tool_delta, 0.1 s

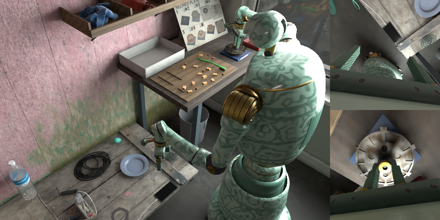R 458 862 1621, -1 100 0, -17 0 99, 27. L -23 1116 896, 0 100 0, 16 0 99, 110. Base. Camera 1746, 0 66 75, 100 0 0

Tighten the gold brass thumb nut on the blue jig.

R498499499501500553491 L500500500 B500500500
